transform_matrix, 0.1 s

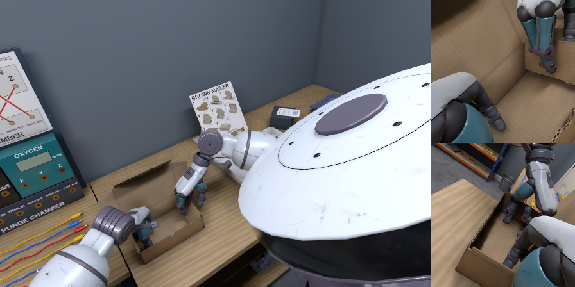R 669 -68 50, 0 1 -100, 0 100 1, 26, tips 21 27 153, 21 94 155, 9 54 88. L 668 111 23, -4 -8 -100, -91 42 0, 19, tips 21 -31 153, 22 -86 154, 9 -54 93. Base. Camera 16 202 808, 70 -42 -57, -56 -82 -9
right matrix: -1.000 0.003 -0.004 0.669 0.003 1.000 0.007 -0.068 0.004 0.007 -1.000 0.050; gripper: 0.026; thumb: 0.021 0.027 0.153; index: 0.021 0.094 0.155; middle: 0.009 0.054 0.088
left matrix: -0.423 -0.905 -0.036 0.668 -0.902 0.425 -0.080 0.111 0.087 -0.001 -0.996 0.023; gripper: 0.019; thumb: 0.021 -0.031 0.153; index: 0.022 -0.086 0.154; middle: 0.009 -0.054 0.093
base: 0.000 0.000 0.000

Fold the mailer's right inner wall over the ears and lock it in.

right matrix: -1.000 0.004 -0.008 0.673 0.004 1.000 0.002 -0.068 0.008 0.002 -1.000 0.047; gripper: 0.030; thumb: 0.021 0.025 0.153; index: 0.021 0.096 0.155; middle: 0.009 0.054 0.092
left matrix: -0.423 -0.905 -0.035 0.670 -0.902 0.425 -0.082 0.111 0.089 -0.003 -0.996 0.008; gripper: 0.017; thumb: 0.022 -0.033 0.153; index: 0.021 -0.087 0.155
